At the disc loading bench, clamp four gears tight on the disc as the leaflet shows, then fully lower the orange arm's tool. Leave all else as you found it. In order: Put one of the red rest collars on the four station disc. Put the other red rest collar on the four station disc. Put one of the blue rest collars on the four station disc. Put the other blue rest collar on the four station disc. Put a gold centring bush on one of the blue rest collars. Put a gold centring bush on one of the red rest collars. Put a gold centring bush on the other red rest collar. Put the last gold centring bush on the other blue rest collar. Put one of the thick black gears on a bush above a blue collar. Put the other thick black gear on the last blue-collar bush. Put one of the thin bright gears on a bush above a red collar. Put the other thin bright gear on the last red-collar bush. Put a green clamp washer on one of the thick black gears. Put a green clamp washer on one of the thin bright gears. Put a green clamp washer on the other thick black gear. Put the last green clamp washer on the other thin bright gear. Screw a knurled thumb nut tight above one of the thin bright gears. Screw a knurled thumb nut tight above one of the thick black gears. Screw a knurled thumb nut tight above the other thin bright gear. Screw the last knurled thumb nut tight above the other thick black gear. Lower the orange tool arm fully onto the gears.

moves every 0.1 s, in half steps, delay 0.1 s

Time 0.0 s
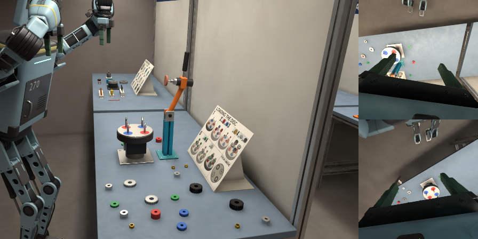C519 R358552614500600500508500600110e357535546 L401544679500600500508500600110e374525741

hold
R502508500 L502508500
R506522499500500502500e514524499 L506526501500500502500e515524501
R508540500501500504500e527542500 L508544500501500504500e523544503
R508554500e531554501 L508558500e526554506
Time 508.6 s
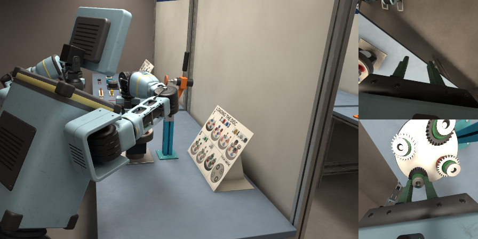C519 R443629607499600500600501506029e489581546 L369618649501600500434501575048e301593628

R502500500500524498500
R502500501500522498500
R502500501500518500500
R502500500500516500500
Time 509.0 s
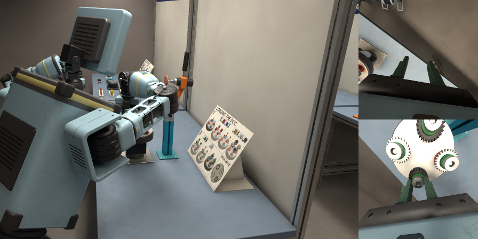C519 R443629607500600500599500489029e489580546 L369618649501600500434501575048e301593628

R502500500500514500500
R502500501500512500500
R502500501500508500500
hold
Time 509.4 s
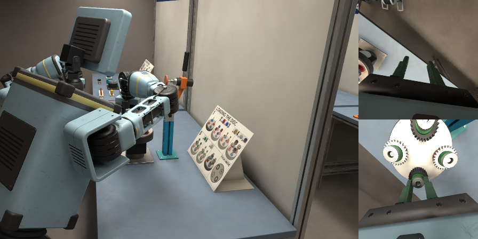C519 R443629607500600500598500480029e489580546 L369618649501600500434501575048e301593628

hold
R502500501500502500515
hold
hold
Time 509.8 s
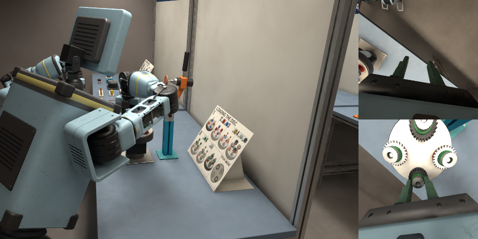C519 R443629608500600500598500478038e489580546 L369618649501600500434501575048e301593628

hold
R498496499
R498486499
R500474500
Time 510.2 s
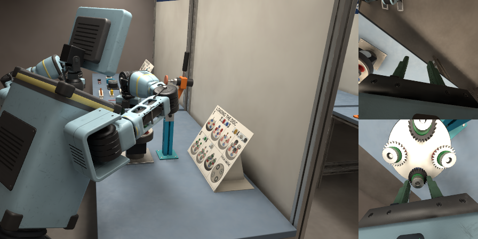C519 R443629607500600500598500478044e489580546 L370618649501600500434501575048e301593628

R504462499
R508454498504500501500
R516450498515496503500
R524448498524492505500
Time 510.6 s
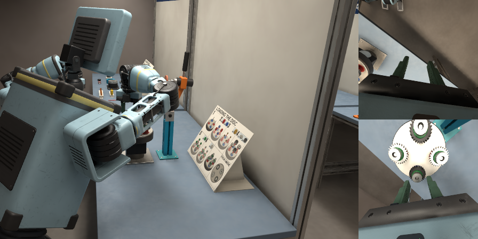C519 R444620607499600503598501478044e489576545 L369619649501600500434501575048e301593628

R530448497530492507500
R536452498534490506500
R538456497534490506500
R540458497532490507500
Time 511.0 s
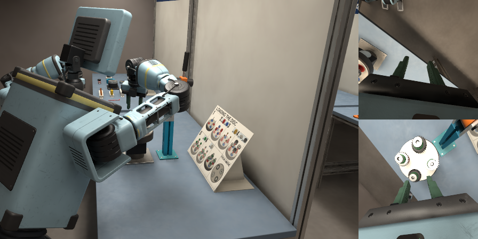C519 R451609607494597525599510487044e499573535 L370618649501600500434501575048e301593628

R542460496533490509500e553504438
R544460496533490509505
R544460496532490507500
R544460496534490506500
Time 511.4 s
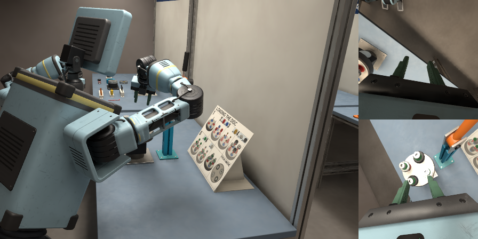C519 R460600606486587548598517497049e511574522 L370618649501600500434501575048e301593628

R545458498534490506500
R545458500532492507500
R546458502533492509500
R546460506533490509503
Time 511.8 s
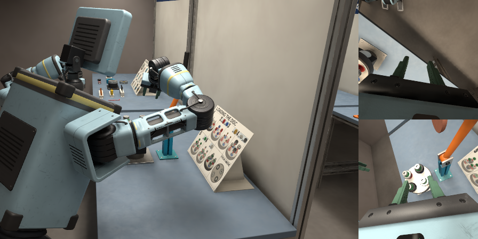C519 R470591605479572566597521509049e519579509 L370618649501600500434501575048e301593628

R549462509534490506500
R548464511534490506503
R548464513535490508500
R551464517533490509500
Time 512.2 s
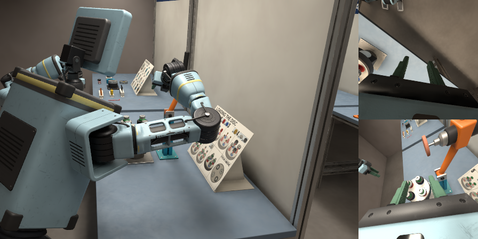C519 R480583607470551580595522522054e524588500 L370618649501600500434501575048e301593628

R551464517532490507500
R550464519534492506503
R548464520535490508500
R548464520533490509500
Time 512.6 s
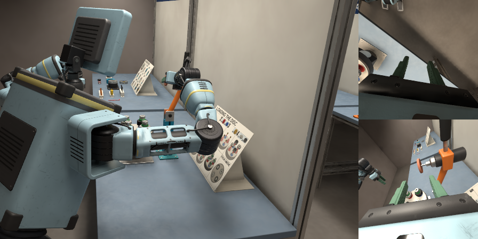C519 R491575611462528588592520534057e525597497 L370618649501600500434501575048e301593628

R550464519532490507500
R548464520534490506503
R550464519535490508500
R549464517535492508500
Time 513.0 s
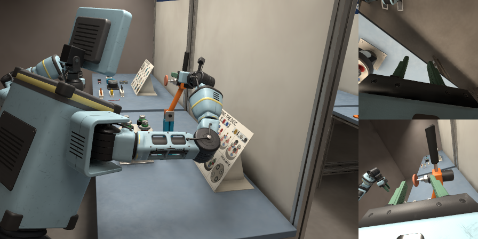C519 R502567615454504588588515545060e524606501 L370618649501600500434501575048e301593628

R549466517534492506500
R546468522530492505500
R543468527522494505500
R532470530513498503500
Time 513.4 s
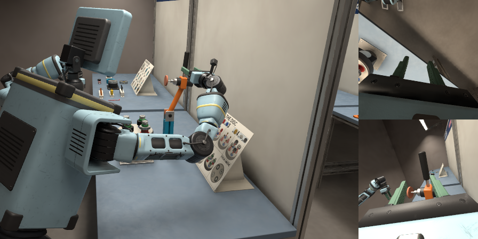C519 R512560619448482584584507554060e519613512 L370618649501600500434501575048e301593628

R516476531
R501484531
R494490526
R494494518
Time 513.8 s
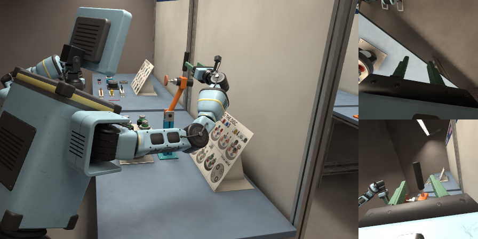C519 R515555625448478583584506554060e515608520 L370618649501600500434501575048e301593628

R496498507
hold
hold
hold
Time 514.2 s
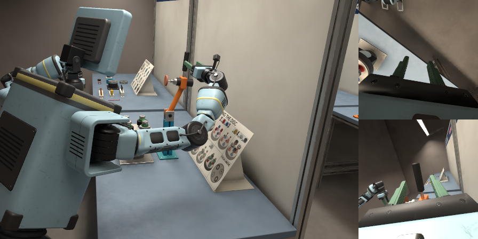C519 R514555627448478583584506554060e514607522 L370618649501600500434501575048e301593628

hold
hold
hold
R500502500
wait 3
R497498505
R493496512
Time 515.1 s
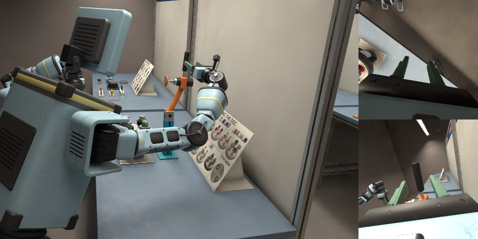C519 R514555627448478583584506554060e514607522 L370618649501600500434501575048e301593628

R487494522500498500500
R482494527498498500497
R478494530499498502507
R479492532500500502493
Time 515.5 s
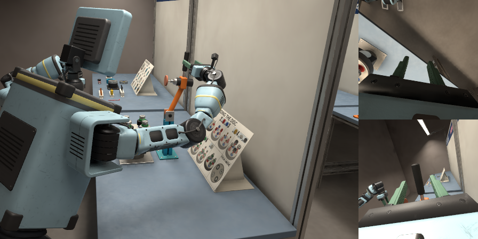C519 R512554631447478582583507555057e512605526 L370618649501600500434501575048e301593628

R477492534500500502500
R477492532
R480492529498500500496
R483492524500500500494
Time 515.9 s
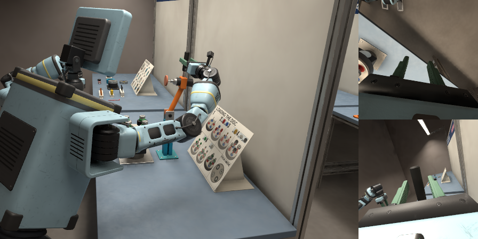C519 R507552638447478582583508555050e508602531 L370618649501600500434501575048e301593628

R488496517500500500500
R491496512
hold
hold
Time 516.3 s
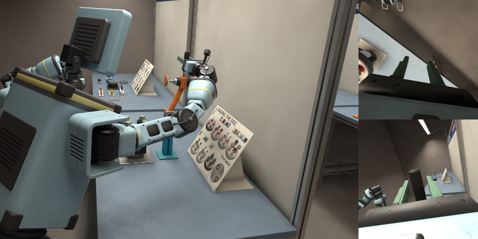C519 R504551642447478582583508555044e505599535 L370618649501600500434501575048e301593628

hold
R500500500500500500493
R500500500
hold
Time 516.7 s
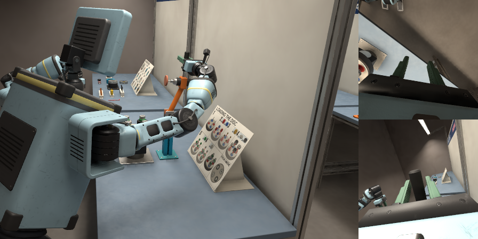C519 R504551642447478582583508555037e505599535 L370618649501600500434501575048e301593628

hold
R500500500500500500493
hold
R500500500500500500493
